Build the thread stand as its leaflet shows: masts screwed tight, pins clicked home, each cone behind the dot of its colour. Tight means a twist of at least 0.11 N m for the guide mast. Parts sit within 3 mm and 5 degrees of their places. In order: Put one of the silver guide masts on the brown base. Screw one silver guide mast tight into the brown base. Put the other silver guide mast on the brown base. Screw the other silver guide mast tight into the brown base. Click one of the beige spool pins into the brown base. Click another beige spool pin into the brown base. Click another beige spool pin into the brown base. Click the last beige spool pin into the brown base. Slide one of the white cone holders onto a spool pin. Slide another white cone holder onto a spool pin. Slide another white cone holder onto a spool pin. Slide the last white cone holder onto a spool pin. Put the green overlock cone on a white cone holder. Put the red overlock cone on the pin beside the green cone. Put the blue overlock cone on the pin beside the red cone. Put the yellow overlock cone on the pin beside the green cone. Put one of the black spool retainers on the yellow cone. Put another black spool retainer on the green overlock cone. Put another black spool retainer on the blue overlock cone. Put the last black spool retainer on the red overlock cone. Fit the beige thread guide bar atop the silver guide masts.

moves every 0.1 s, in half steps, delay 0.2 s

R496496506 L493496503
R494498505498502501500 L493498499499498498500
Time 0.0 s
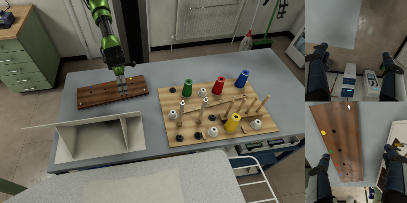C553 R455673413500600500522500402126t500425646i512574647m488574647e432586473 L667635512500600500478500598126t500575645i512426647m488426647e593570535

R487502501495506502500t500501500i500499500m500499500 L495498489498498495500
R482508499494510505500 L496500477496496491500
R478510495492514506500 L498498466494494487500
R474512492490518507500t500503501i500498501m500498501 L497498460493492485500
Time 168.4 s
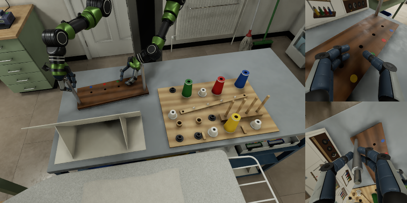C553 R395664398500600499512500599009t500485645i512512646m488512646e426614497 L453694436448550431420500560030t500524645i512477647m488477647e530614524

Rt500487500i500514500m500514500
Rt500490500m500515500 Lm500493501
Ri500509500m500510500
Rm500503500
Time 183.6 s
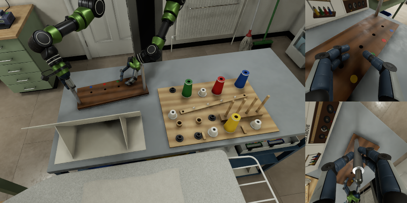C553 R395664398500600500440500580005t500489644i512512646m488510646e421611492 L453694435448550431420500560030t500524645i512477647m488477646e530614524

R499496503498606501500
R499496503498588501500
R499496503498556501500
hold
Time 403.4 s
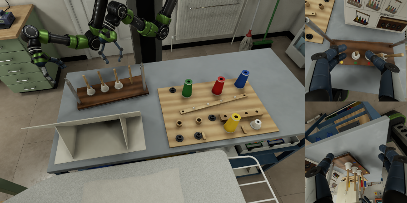C553 R358681441541591494513501599110t500435646i512562647m488563647e402669504 L446652434514579440403500478045t500531646i512469647m488469647e506663515

L566496520
L576494522502494499500
L586496525502494499500
L595496525502492499500
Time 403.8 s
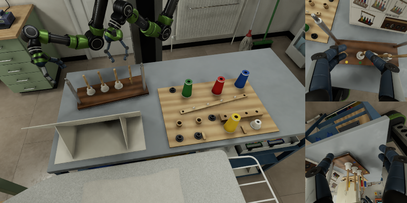C553 R358681441541591494513501599110t500435646i512562647m488563647e402669504 L456652436514580441403500476045t500531646i512469647m488469647e511666517

L605498527503492501500
L613496530503492501500
L622496530503492501500
L627494528502492499500
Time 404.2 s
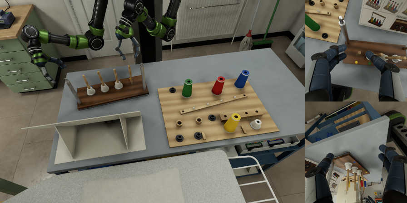C553 R358681441541591494513501599110t500435646i512562647m488563647e402669504 L470651440516580443404500472045t500531646i512469647m488469647e519671521

L625494513502492499500
L621494495502490499500
L620496474502490499500
L620496459500490500500
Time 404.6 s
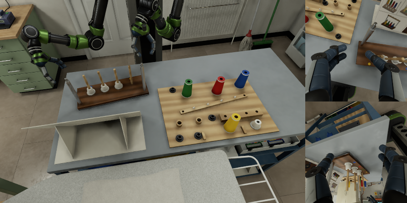C553 R358681441541591494513501599110t500435646i512562647m488563647e402669504 L491651444518581444405499468045t500531646i512469647m488469647e528674524

L618496450500490500500
L617494449499490498500
L617494444499492498500
L618496442499492498500
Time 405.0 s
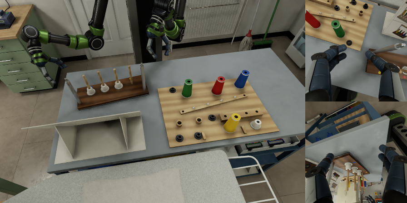C553 R358681441541591494513501599110t500435646i512562647m488563647e402669504 L513650436521581446407499463045t500531646i512469647m488469647e535674521

L619498439500492500500
L618498440
L618502442499494498500
L617502442
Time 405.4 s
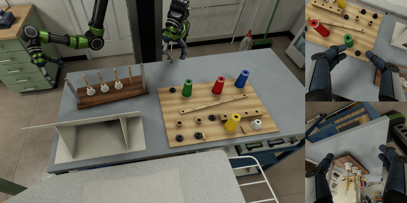C553 R358681441541591494513501599110t500435646i512562647m488563647e402669504 L530650427524581447409500459045t500531646i512469647m488469647e541672515

L616504441
L615502439497498499500
L615504439497498499500
L616506436
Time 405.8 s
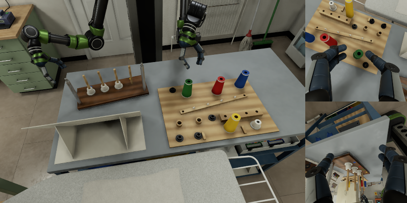C553 R358681441541591494513501599110t500435646i512562647m488563647e402669504 L551650415525581447410500457045t500531646i512469647m488469647e548670509

L614506437497498499500
L615504439497498499500
L611502440496498500500
L611500440
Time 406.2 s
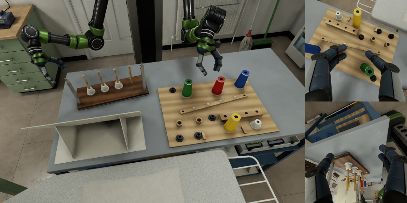C553 R358681441541591494513501599110t500435646i512562647m488563647e402669504 L568652406526581447410500457045t500531646i512469647m488469647e557666503

L610502439497498497500
L610506439
L605520437497498497500
L595534434
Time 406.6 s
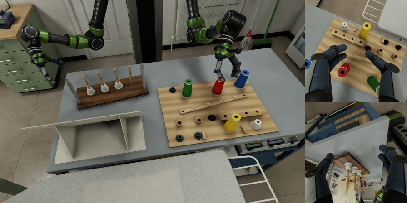C553 R358681441541591494513501599110t500435646i512562647m488563647e402669504 L586652395527580446410500456045t500531646i512469647m488469647e565660497

L585552430496500500500
L578564429
L572572427495502498500
L571572428
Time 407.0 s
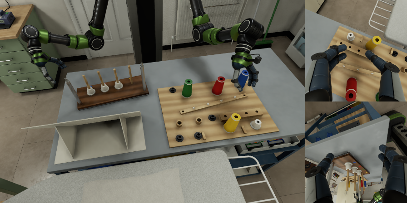C553 R358681441541591494513501599110t500435646i512562647m488563647e402669504 L602658384527579445410500455045t500531646i512469647m488469647e572654492

L563570436
L557568446497500497500
L544566456
L533566465
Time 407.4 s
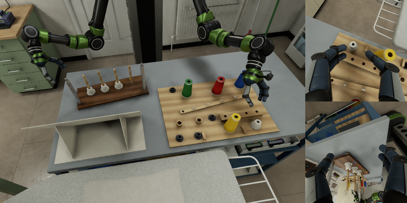C553 R358681441541591494513501599110t500435646i512562647m488563647e402669504 L614670372527578444410500456045t500531646i512469647m488469647e577646486

L519564474
L511562482
L507556486
L506546489
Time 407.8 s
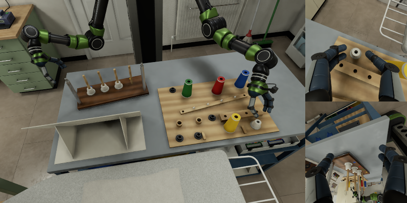C553 R358681441541591494513501599110t500435646i512562647m488563647e402669504 L619681366528577443410500456045t500531646i512469647m488469647e580640482

L504538494
L501528497
L499520503
L499510503
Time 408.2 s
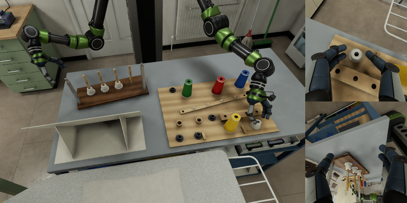C553 R358681441541591494513501599110t500435646i512562647m488563647e402669504 L620690363528577443410500456045t500531646i512469647m488469647e581636480

hold
hold
hold
hold
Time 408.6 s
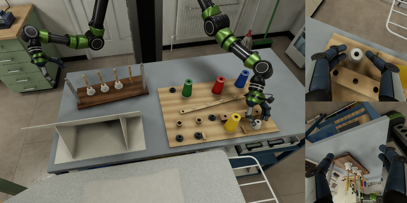C553 R358681441541591494513501599110t500435646i512562647m488563647e402669504 L620691363528577443410500456045t500531646i512469647m488469647e581636480

hold
hold
L499498503
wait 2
L498504505i500501500m500501500
L496510506t500499500m500501500
L496516506i500502500m500502500
L498516505t500498500i500502500m500503500
L500512504t500495499i500503500
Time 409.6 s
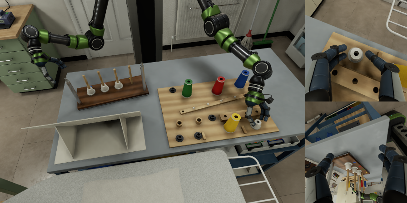C553 R358681441541591494513501599110t500435646i512562647m488563647e402669504 L620693363528577443410500456044t500531646i512470647m488470647e581637480

L500506504t500499500i500501500
hold
Lt500501500
Lt500494500i500505500m500505500
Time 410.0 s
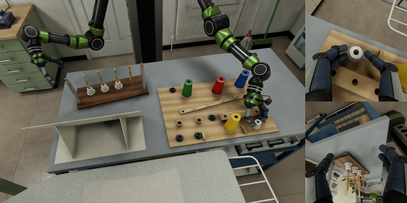C553 R358681441541591494513501599110t500435646i512562647m488563647e402669504 L619695364528577443410500456039t500529646i512472647m488472647e581636480

Lt500494500
Lt500494500i500505500m500505500
Lt500494500i500505500m500505500
L501498502t500494500i500505500m500505500
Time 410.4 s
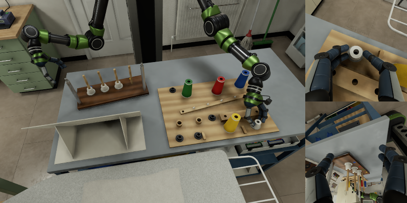C553 R358681441541591494513501599110t500435646i512562647m488563647e402669504 L619695364528577443410500456030t500523646i512476647m488477647e581637480

Lt500494500i500505500m500505500
Lt500498499i500501499m500501499
Lt500495498i500504499m500503499
Lt500492497i500506498m500506498
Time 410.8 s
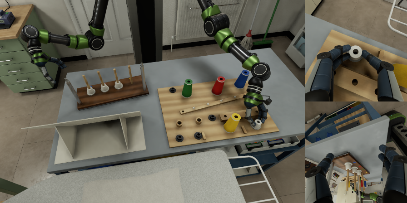C553 R358681441541591494513501599110t500435646i512562647m488563647e402669504 L619695364528577443410500456025t500521646i512479647m488478647e581636480

hold
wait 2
L500486504
L498474505
L498458505
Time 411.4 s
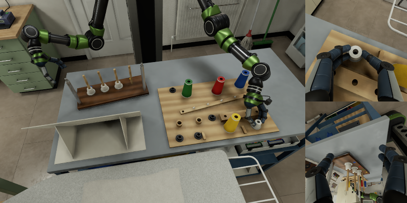C553 R358681441541591494513501599110t500435646i512562647m488563647e402669504 L619695364528577443410500456024t500520646i512479647m488479647e581636480

L496450506
L496442511
L495436513
L491432519501502502500
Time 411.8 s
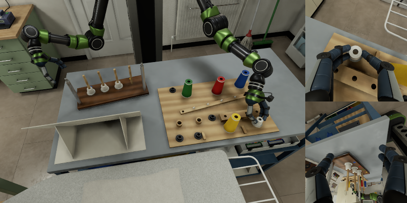C553 R358681441541591494513501599110t500435646i512562647m488563647e402669504 L619686364528577443410500456024t500520646i512479647m488479647e580639481

L487428526503502503500
L482420532506500504500
L474416540508500503500
L466412546508500503500
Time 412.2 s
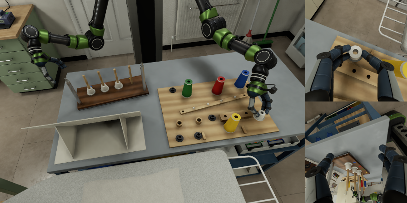C553 R358681441541591494513501599110t500435646i512562647m488563647e402669504 L617676368527578444410500457024t500520646i512479647m488479647e579643484

L461412553508500503500
L449426563509500505500
L439440568509500505500
L430452569508500503500
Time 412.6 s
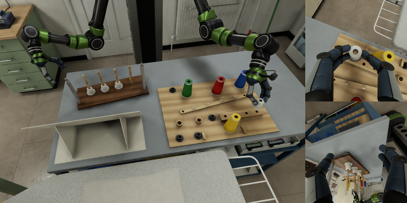C553 R358681441541591494513501599110t500435646i512562647m488563647e402669504 L610662376526581447410500457023t500520646i512479647m488479647e576646486

L424456570508500503500
L420460570506500504500
L417464569506500504500
L414474566506500504500
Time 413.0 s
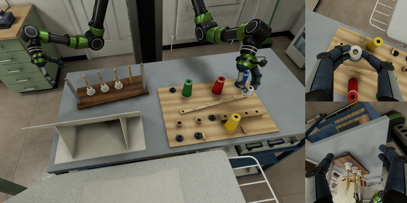C553 R358681441541591494513501599110t500435646i512562647m488563647e402669504 L598654387524583451410500457023t500520646i512479647m488479647e571653490

L410484563
L406492563505500502500
L405494561503500503500
L403494562503502503500
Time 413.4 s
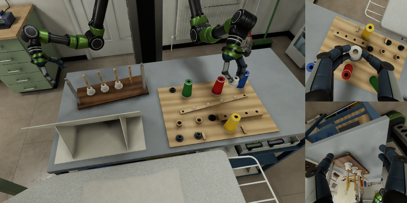C553 R358681441541591494513501599110t500435646i512562647m488563647e402669504 L583651397523585453410500456023t500520646i512479647m488479647e564658494

L402494560
L402496560503502501500
L403496557503500501500
L402496556503500503500
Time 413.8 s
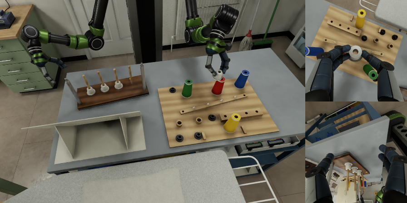C553 R358681441541591494513501599110t500435646i512562647m488563647e402669504 L567650407522586454410500457023t500520646i512479647m488479647e557664499

L402496556
L401496558503502503500
L400498561
L401500563503502501500
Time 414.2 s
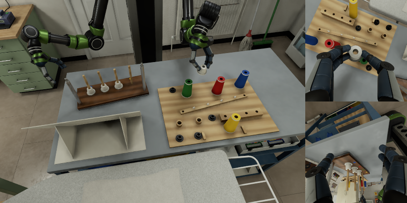C553 R358681441541591494513501599110t500435646i512562647m488563647e402669504 L548649417521587455410500457023t500520646i512479647m488479647e549667504

L400502561503502501500
L400500556503504501500
L398498551503506503500
L397496549503508503500
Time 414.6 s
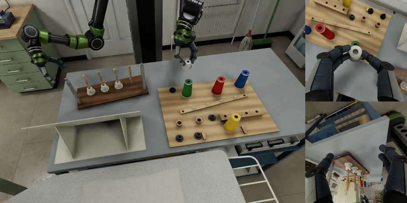C553 R358681441541591494513501599110t500435646i512562647m488563647e402669504 L533650425521587456409500458023t500520646i512479647m488479647e542670509

L400498550503508503500
L401498552503508501500
L401498552503508501500
L398498551503510501500
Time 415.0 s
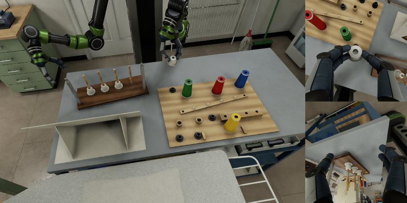C553 R358681441541591494513501599110t500435646i512562647m488563647e402669504 L514649434518588457407500463023t500520646i512479647m488479647e535671512

L399498548503510501500
L400500541503510501500
L401498530501510502500
L401498514501510502500
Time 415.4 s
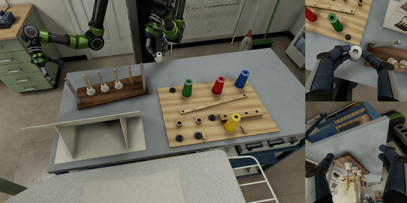C553 R358681441541591494513501599110t500435646i512562647m488563647e402669504 L499649441516589457406501467023t500519646i512479647m488479647e528671515

L403496498501512502500
L407496490501510502500
L414494484501510502500
L423498485501508502500
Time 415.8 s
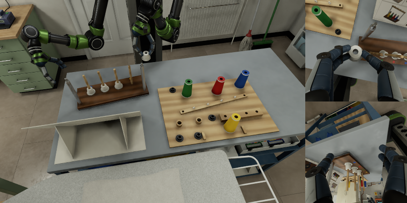C553 R358681441541591494513501599110t500435646i512562647m488563647e402669504 L482649441513589457404501473023t500519646i512479647m488479647e520668513

L431502483498508501500
L441508485
L450510488498504501500
L458512490
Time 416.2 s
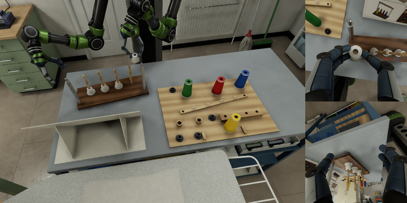C553 R358681441541591494513501599110t500435646i512562647m488563647e402669504 L468650438511589456403501477023t500519646i512479647m488479647e515665511

L465510490
L478510495
L488508499
hold
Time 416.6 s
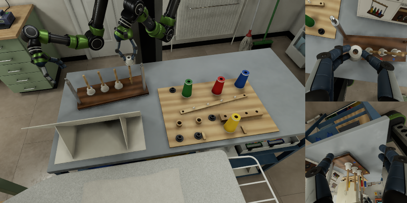C553 R358681441541591494513501599110t500435646i512562647m488563647e402669504 L463652436510589456403500478023t500519646i512479647m488479647e512664510

L502504504
hold
hold
hold
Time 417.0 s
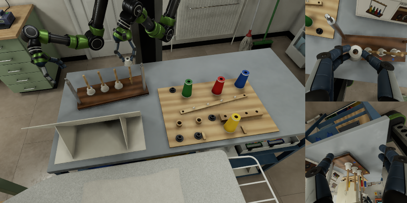C553 R358681441541591494513501599110t500435646i512562647m488563647e402669504 L462653436510589456402500478023t500519646i512479647m488479647e513664511

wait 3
L503498503
hold
hold
L503500503496500500500
L503504503492500497500
L502506504488500497500
L502510505483500497500
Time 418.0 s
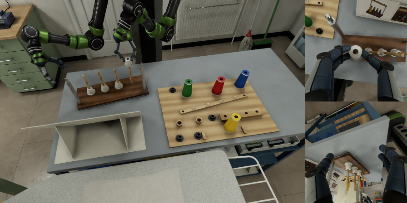C553 R358681441541591494513501599110t500435646i512562647m488563647e402669504 L463653436510588455402500478023t500519646i512479647m488479647e513665512

L502510505480500496500
L502510505480500494500
L502508505482500495500
L502506505485500496500
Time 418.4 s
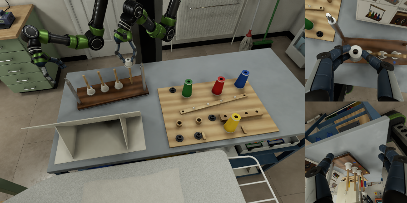C553 R358681441541591494513501599110t500435646i512562647m488563647e402669504 L463655436513583446402501478023t500519646i512479647m488479647e515668517

L502506505
L502504504
L501504502
L501504502
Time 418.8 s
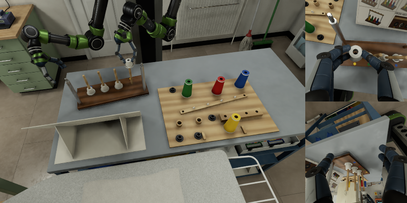C553 R358681441541591494513501599110t500435646i512562647m488563647e402669504 L463656436514579441402501478023t500519646i512479647m488479647e516669520

hold
L502500504
hold
hold
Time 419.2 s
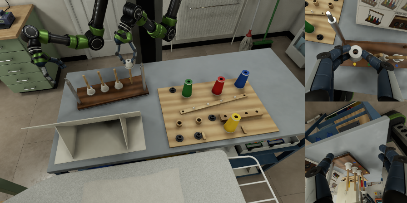C553 R358681441541591494513501599110t500435646i512562647m488563647e402669504 L463656436514579441402501478023t500519646i512479647m488479647e516670520

L500498504
hold
L500500504
L500500504
L502502504t500494498i500507497
L502504504
L503506503
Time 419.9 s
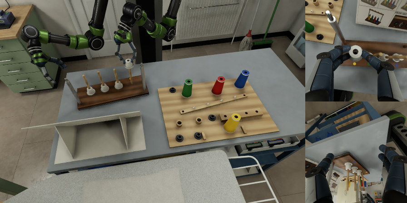C553 R358681441541591494513501599110t500435646i512562647m488563647e402669504 L463657437514579441402501478023t500520646i512479647m488479647e516670520

L503508503
L503508503
L502510504
L501510502
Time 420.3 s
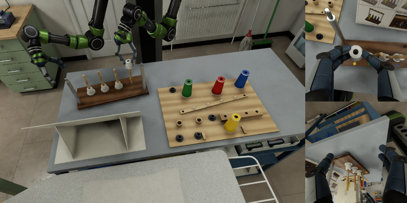C553 R358681441541591494513501599110t500435646i512562647m488563647e402669504 L463658437514579441402501478023t500520646i512480646m488480646e517670521

L501510502
L501508502
hold
L503502501i500506499
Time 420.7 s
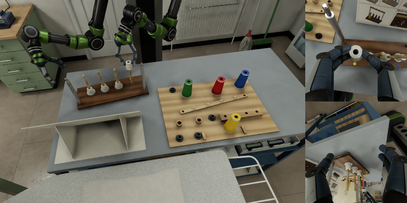C553 R358681441541591494513501599110t500435646i512562647m488563647e402669504 L463660437514579441403501478023t500520646i512480646m488480646e518671522

hold
hold
hold
L501506502
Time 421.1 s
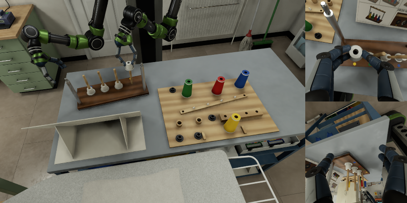C553 R358681441541591494513501599110t500435646i512562647m488563647e402669504 L463660436514579441402501478023t500520646i512480646m488480646e518671522

L501514502
L501524502
L500532504
L499540503496500500500
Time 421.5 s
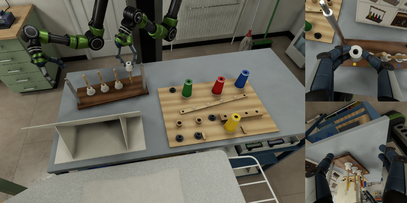C553 R358681441541591494513501599110t500435646i512562647m488563647e402669504 L463662436514579441403501478023t500520646i512480647m488480646e519671523

L501548502493500499500
L501550502490500498500
L502550504488500497500
L500550504488500497500
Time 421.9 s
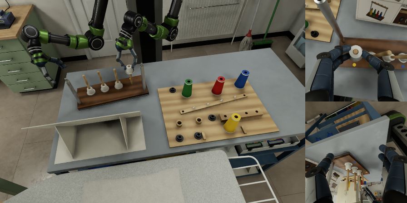C553 R358681441541591494513501599110t500435646i512562647m488563647e402669504 L463670436515578439403501478023t500520646i512480647m488480646e522673527

L500552504486500498500
L500552504488500499500
L502554504488500499500
L502552505490500498500
